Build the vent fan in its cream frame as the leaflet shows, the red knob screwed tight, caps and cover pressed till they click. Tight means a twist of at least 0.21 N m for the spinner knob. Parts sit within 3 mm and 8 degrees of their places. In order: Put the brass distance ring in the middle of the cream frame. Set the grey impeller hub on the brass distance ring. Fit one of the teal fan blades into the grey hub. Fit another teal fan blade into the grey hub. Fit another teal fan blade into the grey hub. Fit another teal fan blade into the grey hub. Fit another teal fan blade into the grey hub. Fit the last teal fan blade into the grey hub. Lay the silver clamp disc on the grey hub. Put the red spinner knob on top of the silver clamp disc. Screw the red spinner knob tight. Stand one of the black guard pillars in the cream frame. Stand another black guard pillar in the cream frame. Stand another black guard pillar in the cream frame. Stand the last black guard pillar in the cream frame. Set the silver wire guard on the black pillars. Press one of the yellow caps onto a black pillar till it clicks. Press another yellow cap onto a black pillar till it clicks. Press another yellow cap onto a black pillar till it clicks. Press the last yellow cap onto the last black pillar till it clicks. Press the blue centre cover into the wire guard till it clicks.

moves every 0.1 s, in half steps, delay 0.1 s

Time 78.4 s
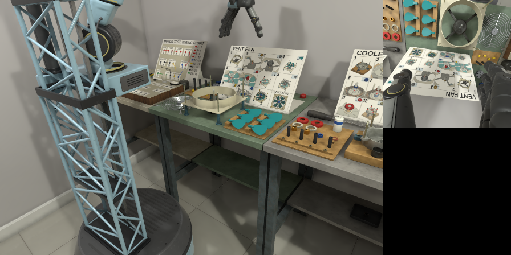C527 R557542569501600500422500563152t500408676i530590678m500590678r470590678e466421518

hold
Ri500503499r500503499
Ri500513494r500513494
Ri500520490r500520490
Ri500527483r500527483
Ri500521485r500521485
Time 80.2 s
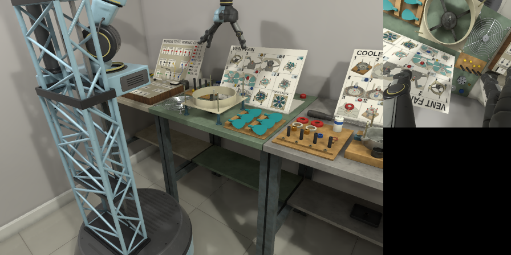C527 R539559589496600502408495538152t500407676i530625657m500590678r470625657e470423523

R423568581504466514500
R425570582504466514500
R426570582503466515500
R428570583503466515500
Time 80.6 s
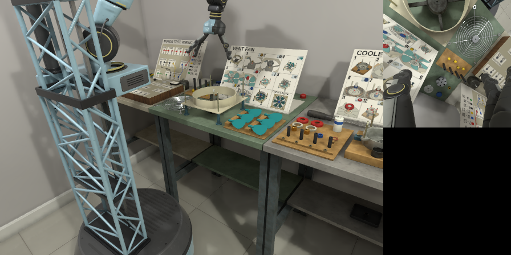C527 R523573606486599502402486515152t500407676i530625657m500590678r470625657e479430530

R432572584503466515500
R436574586501464514500
R441576589499464513500
R445580591499464511500
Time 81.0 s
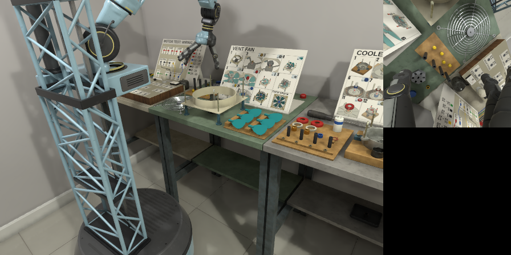C527 R509588623476597497404475490152t500407676i530625657m500590678r470625657e492442542

R447580590500464509500
R447578590499464506500
R454568578501470503500
R463552562502476501500
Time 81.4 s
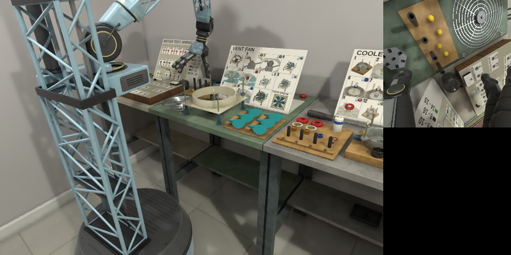C527 R499604641471595488411469466152t500407676i530625657m500590678r470625657e501461561

R478530536503486499500
hold
R499502502
R499498497500500500500
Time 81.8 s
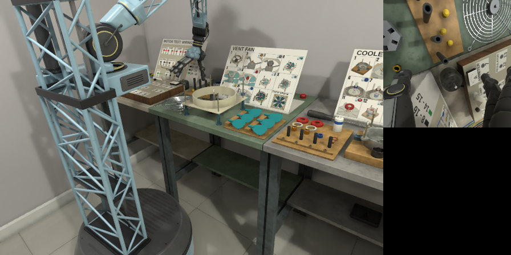C527 R495610648472595487414469458152t500407676i530625657m500590678r470625657e501468571

hold
hold
R500500500t500497499i500501499m500503499r500501499
Rt500487493m500515493
Rt500482489i500501499m500515493r500501499
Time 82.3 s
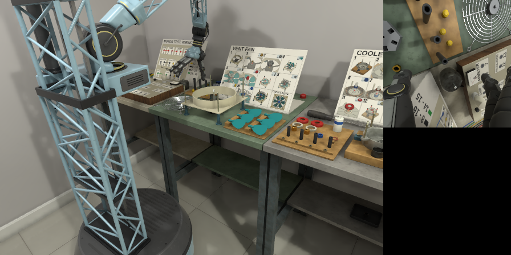C527 R495610648472595486415469458152t500407676i530625656m500591678r470625656e501468571

Rt500484490m500515492
Rt500491493m500514491
Rm500514490
Rm500513490
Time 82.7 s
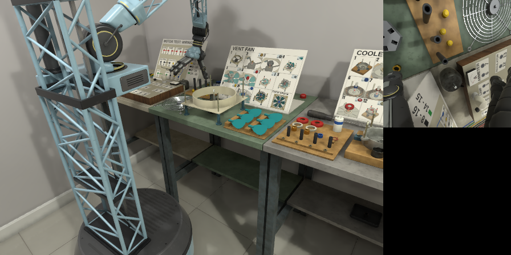C527 R495610648472595486415469458152t500390666i530626656m500610669r470626656e501468571

Rt500499499m500512490
hold
hold
R505516503
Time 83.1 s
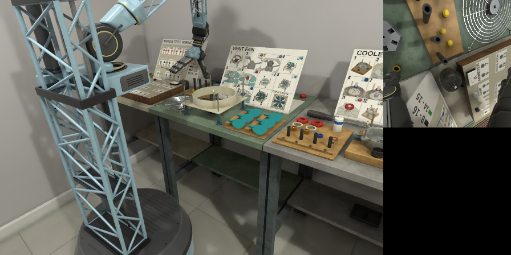C527 R495610648472595486415469458152t500389664i530626656m500625657r470626656e501468571

R513532505
R515542506
R514536508
R507530504
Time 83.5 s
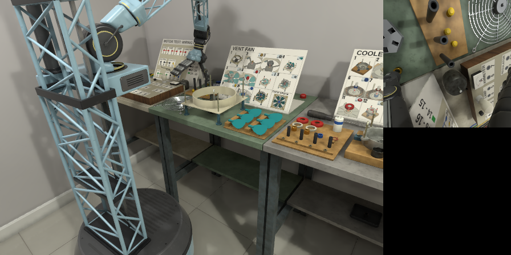C527 R497615649472595486415469458152t500388664i530626656m500626656r470626656e503473572

R503524502
hold
R502508497t500501501
R511506497
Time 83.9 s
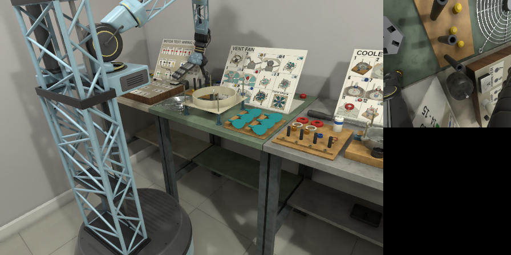C527 R498619649473596487414470458152t500388664i530626656m500626656r470626656e503475574

R523506497t500502502
R532506495t500503503
R535506494
R535502494t500504502
